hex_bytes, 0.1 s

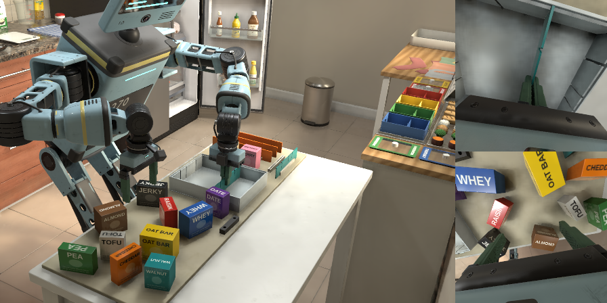R -208 710 1225, 0 100 0, -47 0 -88, 110. L 34 825 1498, 0 100 0, 88 0 -48, 3. Base. Camera 876, 2 43 90, 100 -5 0

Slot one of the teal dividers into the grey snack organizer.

8008008008008008000007FF800815800800800FFF800800800
